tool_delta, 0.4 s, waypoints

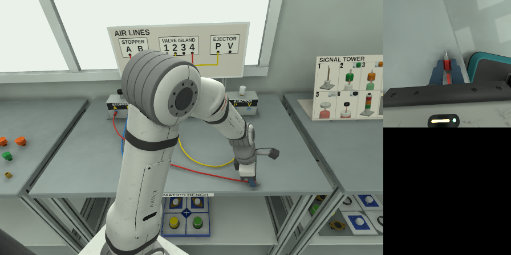R 199 634 448, 29 95 -7, -25 0 -97, 14. Base. Camera 648, -2 64 77, 100 4 0

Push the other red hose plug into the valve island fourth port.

R500497490501500496486 B500500500
